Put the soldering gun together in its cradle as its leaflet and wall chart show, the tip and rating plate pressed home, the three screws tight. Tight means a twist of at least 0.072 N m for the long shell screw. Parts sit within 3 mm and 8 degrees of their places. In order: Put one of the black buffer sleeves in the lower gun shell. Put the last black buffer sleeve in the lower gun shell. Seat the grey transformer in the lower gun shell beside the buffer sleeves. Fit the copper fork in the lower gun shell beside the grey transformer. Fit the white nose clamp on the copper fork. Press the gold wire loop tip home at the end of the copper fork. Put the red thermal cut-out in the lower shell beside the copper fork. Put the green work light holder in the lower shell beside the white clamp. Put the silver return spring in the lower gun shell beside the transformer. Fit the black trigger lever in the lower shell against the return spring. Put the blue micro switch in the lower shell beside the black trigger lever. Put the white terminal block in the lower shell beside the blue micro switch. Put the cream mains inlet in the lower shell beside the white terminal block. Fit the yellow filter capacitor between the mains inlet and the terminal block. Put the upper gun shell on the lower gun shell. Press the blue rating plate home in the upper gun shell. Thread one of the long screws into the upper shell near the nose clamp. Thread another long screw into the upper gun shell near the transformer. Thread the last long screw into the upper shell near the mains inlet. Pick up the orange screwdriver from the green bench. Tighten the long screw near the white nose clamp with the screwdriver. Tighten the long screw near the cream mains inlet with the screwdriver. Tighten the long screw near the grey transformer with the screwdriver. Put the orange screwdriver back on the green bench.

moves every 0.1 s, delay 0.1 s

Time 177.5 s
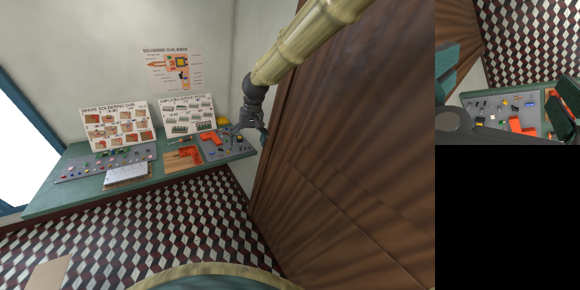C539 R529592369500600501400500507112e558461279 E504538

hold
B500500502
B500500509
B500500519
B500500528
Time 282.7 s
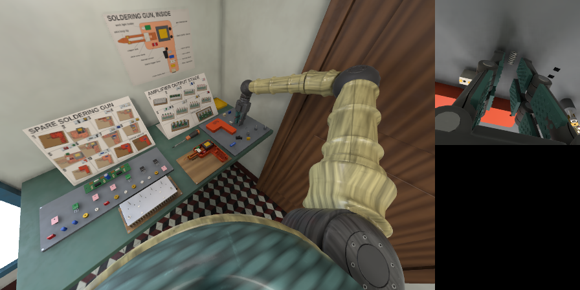C548 R534656445485598485571500430019e611555367 E473547

hold
hold
R499499499500500500487
hold
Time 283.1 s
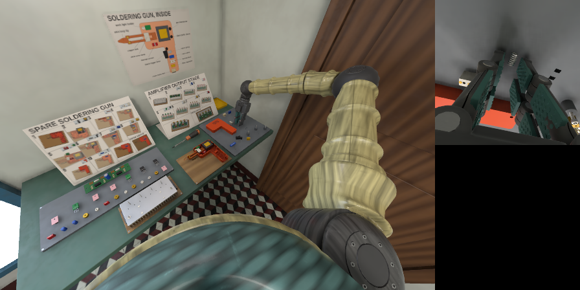C548 R534656446485598485571500430018e611555367 E473547

hold
hold
hold
R500499500500500500497
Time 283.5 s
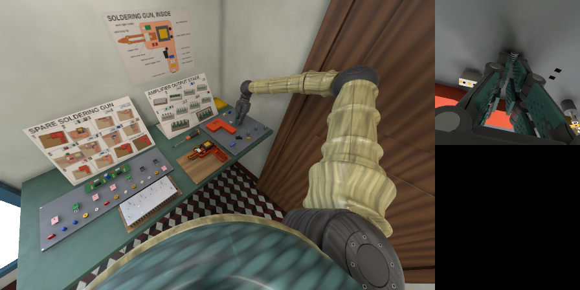C548 R534656445485598485571500430008e611555367 E473547

R500499500500500500504
hold
R499500499
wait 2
R500490499
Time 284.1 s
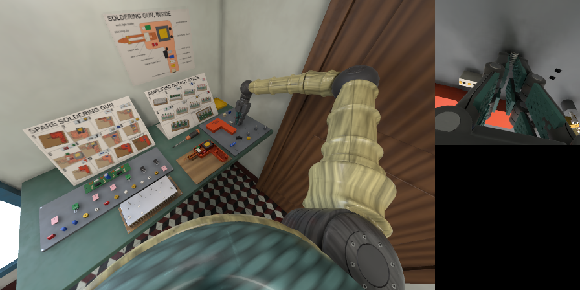C548 R534656446485598485571500430008e611555367 E473547

R499480498
R496468494
R491462487
R483470474500501500500e511489490
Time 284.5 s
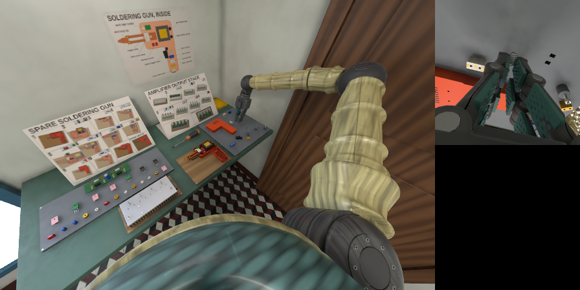C548 R532644443485598485571500429008e614550364 E473547

R475484461e511494491
R471494454500501500500e509496493
R470498453499501500500e506496495
R470499453499502500500
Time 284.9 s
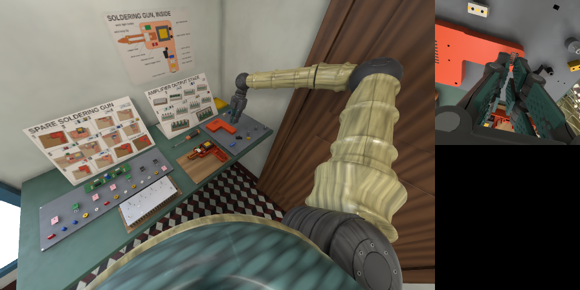C548 R520640424485598486570500428008e618547360 E473547

R470500453
R470500453499501500500
R470501453499501500500e497495501
R469500453500501501500e495495502
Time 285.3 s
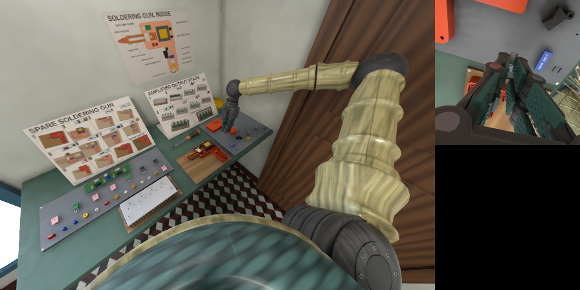C548 R508640404485598486568500427008e617544360 E473547

R470500453500502501500e490493504
R470503454e487492506
R472508457499501500500e483494509
R480517469
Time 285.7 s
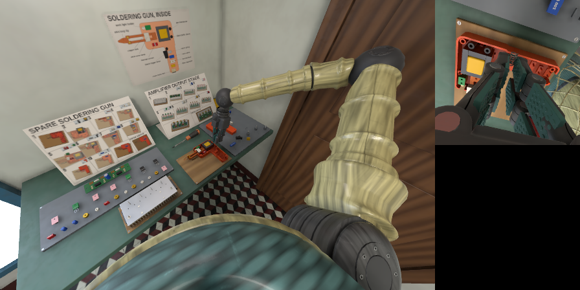C548 R495641384485598487567500425008e611540363 E473547

R488523481
R494522491
R498516497
R500507500
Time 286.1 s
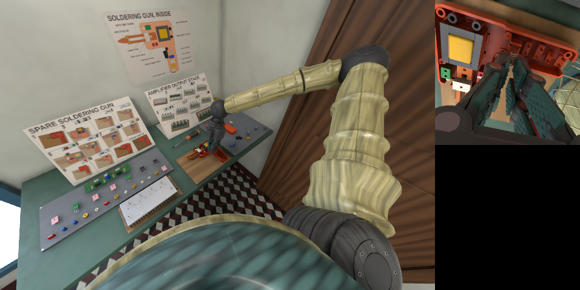C548 R491650379485598486566500425008e606542366 E473547

R500502500
hold
hold
hold
R500500499500501501500
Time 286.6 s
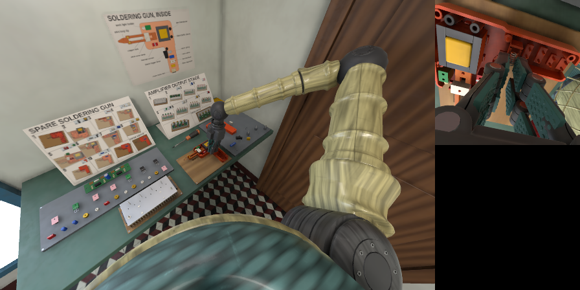C548 R492651379485598486566500425008e606542366 E473547

hold
R500502499
R500504500
R500504501
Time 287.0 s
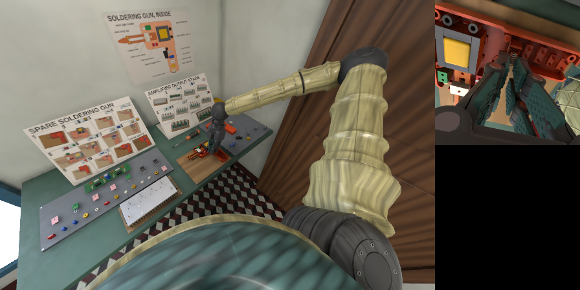C548 R492652379484598486566500425008e607543366 E473547

R501502501
R502500501
hold
hold
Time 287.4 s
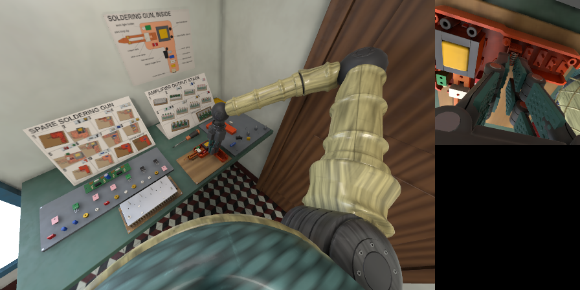C548 R492652380483598486566500425008e607543366 E473547

R501500500500500500500
hold
hold
R500500501500500500514
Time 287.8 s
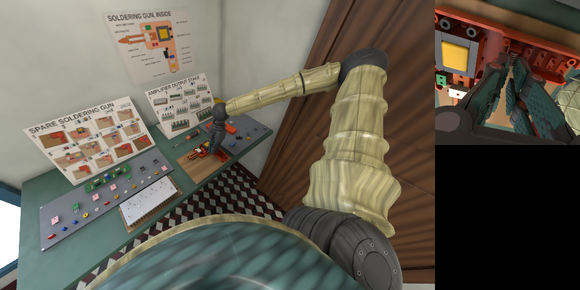C548 R492652380483598486566500425008e608543366 E473547

R500500501500500499506
hold
R500500499500500500500
hold
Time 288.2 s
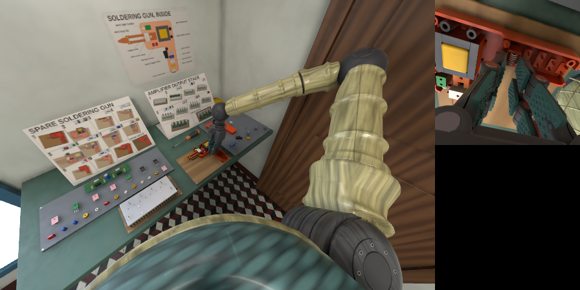C548 R493652380484598486566500425014e607543366 E473547

hold
hold
hold
R500490500e503501498
R502481502500501500511
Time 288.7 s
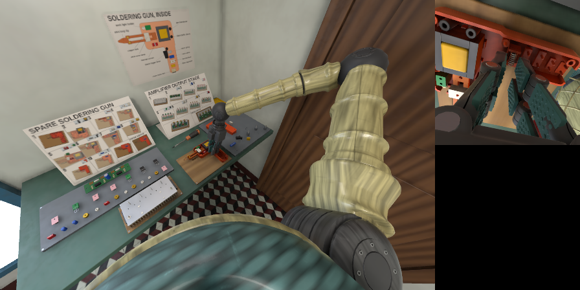C548 R493651380484598486566500425014e608543366 E473547

R512477512499505501500
R524479523498510503500
R536486533497514504500e540516477
R543495539497517504500e540522476
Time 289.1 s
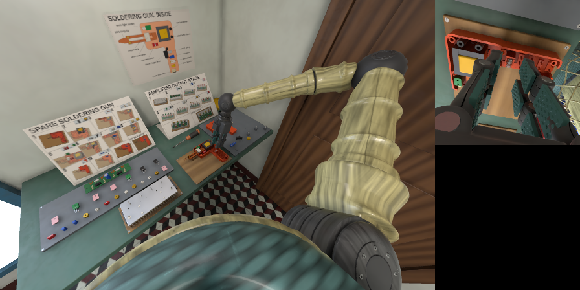C548 R502642389478596486555500416025e621546358 E473547

R544500541497518505500e536521476
R542501539498518505500e532521477
R537503535499516504500e526521481
R531506528499513503500
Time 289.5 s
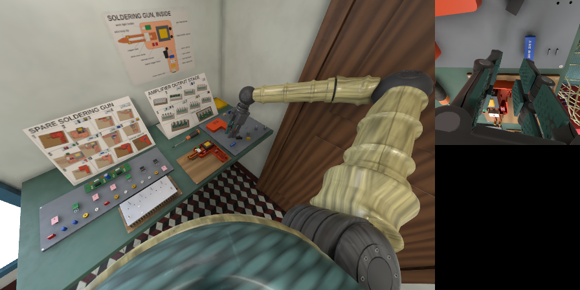C548 R521643406467594489531500405025e635555348 E473547

R518511517
R506512506500503500500
R499508501
R498502499501500500500
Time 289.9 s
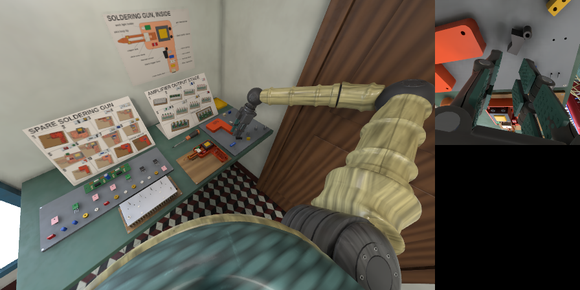C548 R526647411465593491524499403025e637558347 E473547

hold
hold
hold
hold
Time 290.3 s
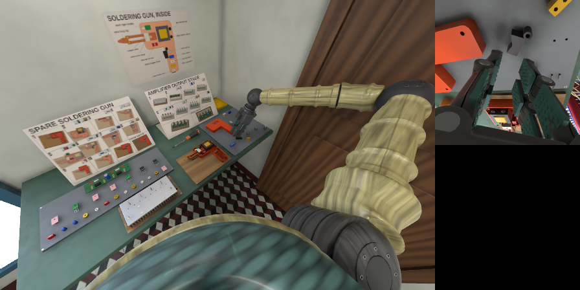C548 R526647411465593491525500403025e637558347 E473547

hold
hold
R498506499500501500500
R496512498
R496514498
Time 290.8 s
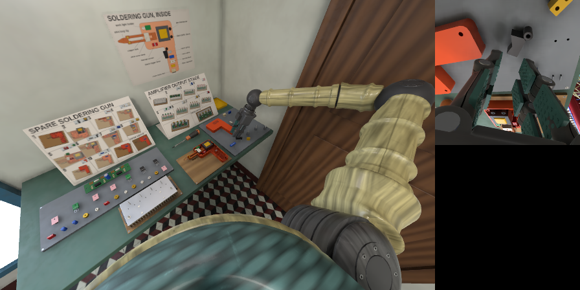C548 R525650410465593491524500403025e636558348 E473547

R498511499
R500506500
hold
hold
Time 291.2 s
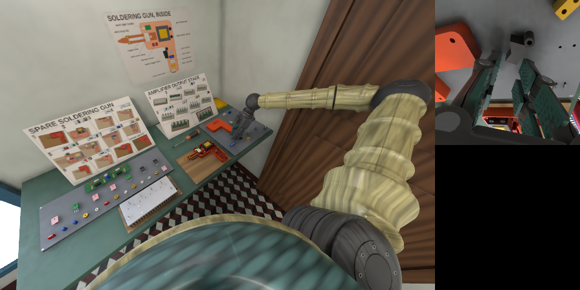C548 R525653410465593491524500403025e636558348 E473547

R499499499500501499485
hold
R499500499500500500500
hold
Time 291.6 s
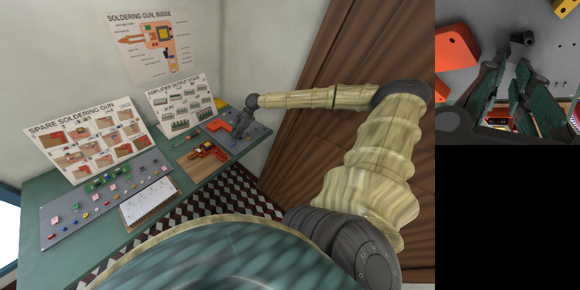C548 R525653410465593491523500403015e635558349 E473547

R500500500
R500500500500500500494
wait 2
R499490500
R499478499500498500500
R495467493500491500500
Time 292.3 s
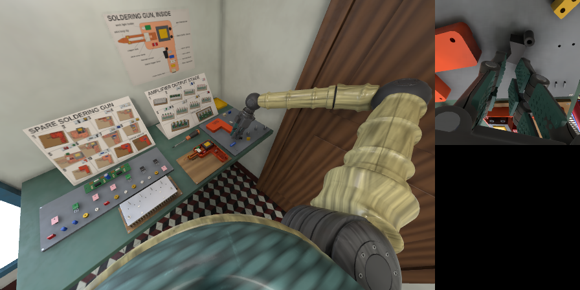C548 R524651410465593491524500403015e636557347 E473547

R490464487500482500500
R485475482500472499500e489491509
R482489477499464499500
R481498475499461500500
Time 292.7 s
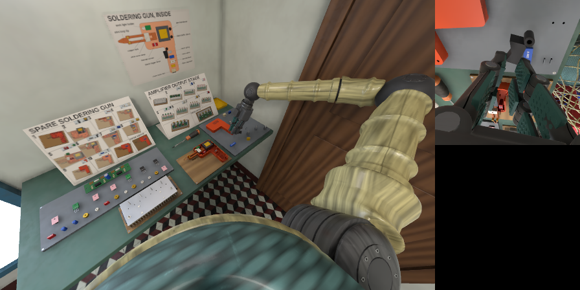C548 R520638404470594481554500416015e632553351 E473547

R481500475499461500500
R481500475499461500500
R481499475500461500500e471491520
R481500476500461500500e471492519
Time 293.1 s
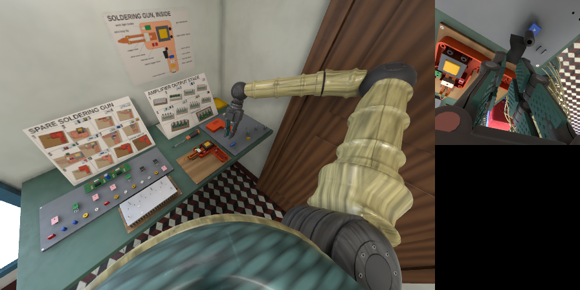C548 R512638394486593467592500460015e620548360 E473547

R482500477500462500500e468492519
R482500478499462500500e467491518
R482499478499461500500e466491517
R482500478500461500500e466492516
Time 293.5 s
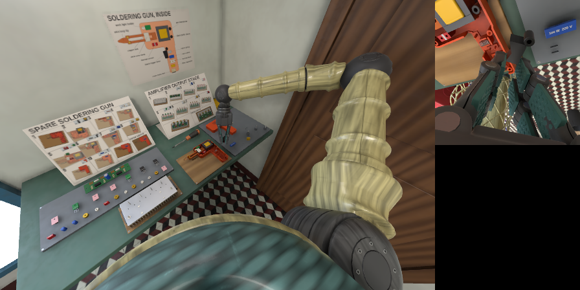C548 R504638383506593464598500518015e605544367 E473547

R483503479500463500500e466494515
R485510482500469500500e470497513
R488517487500477500500e475501511
R494518493500488500500e484506508
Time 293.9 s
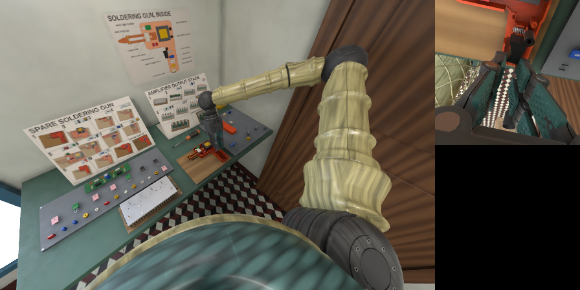C548 R497641375523593472576500565015e592543373 E473547

R498516498
R500509500
hold
R500499499500500500500
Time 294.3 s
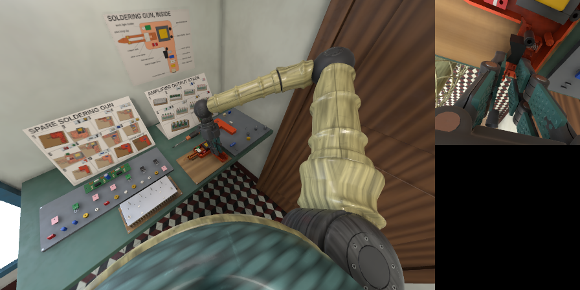C548 R496647374525593474572500570015e590545374 E473547

hold
hold
hold
R500500499501501501500
R500501497502502502500
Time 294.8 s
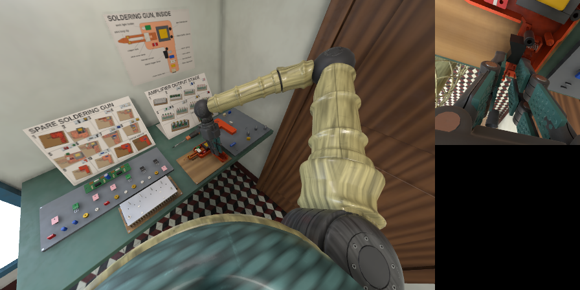C548 R496647374525593474572500569015e591545374 E473547

R500503497
R500504499501500501500
R499506500
R500508500
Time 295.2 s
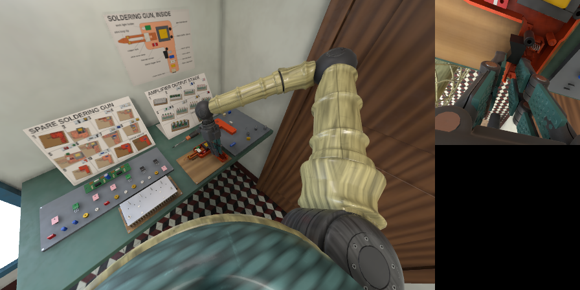C548 R497649373523594476573500568015e592545374 E473547

R500508500
R499507500
R499504500
hold
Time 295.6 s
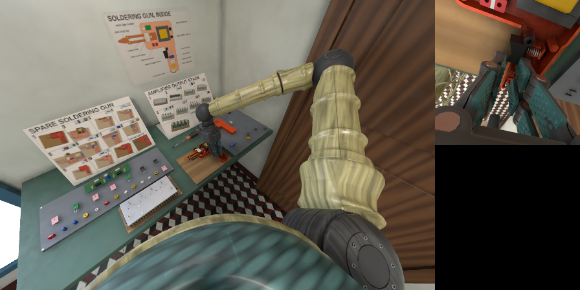C548 R497652373523594476573500568015e591546375 E473547

hold
R499500500500500500515
R499500500500500500506
hold
